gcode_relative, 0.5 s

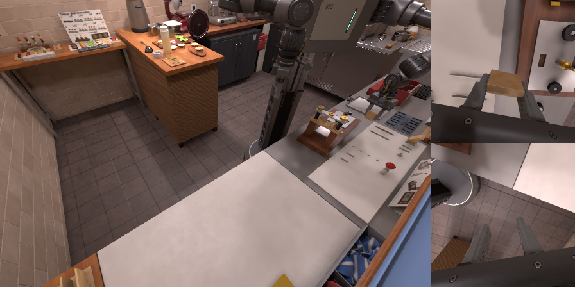R 431 -350 1183, 0 0 -100, 89 -45 0, 42. L 389 257 980, 0 2 -100, -92 -40 -1, 43. Base. Camera 1112 -696 1580, -70 8 -71, 10 99 0

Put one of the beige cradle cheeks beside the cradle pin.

T2 G91 G1 X-65.5 Y-57.7 Z17.6 A0.3 B-0.2 C-34.2 S33.1
